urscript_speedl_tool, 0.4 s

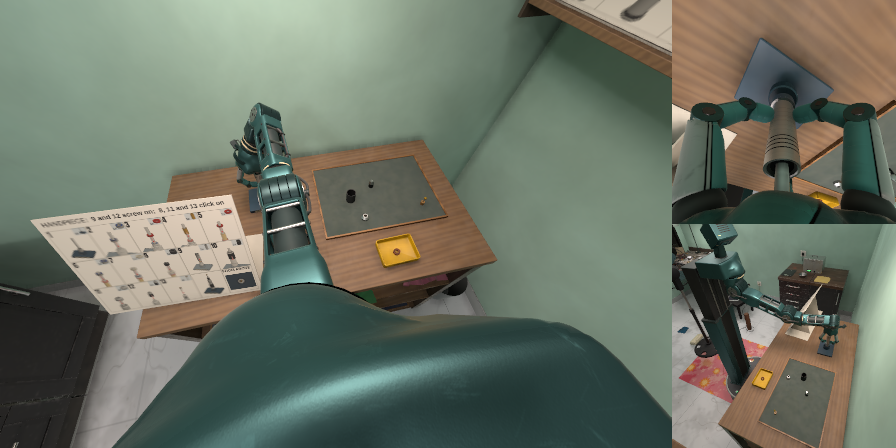R -251 593 516, 0 100 0, 96 0 29, 25, tips 0 -21 137, 17 10 136, -19 11 137. Base. Camera 1493, 0 86 52, 100 0 0

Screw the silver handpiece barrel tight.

speedl(in_tool([-0.001, 0.000, 0.002, 0.00, 0.00, 1.22]), a=5)
rq_move(242)
set_thumb([0.000, 0.021, -0.013])
set_index([-0.025, -0.015, -0.020])
set_middle([0.030, -0.017, -0.019])
set_base([0.000, 0.000, 0.000])
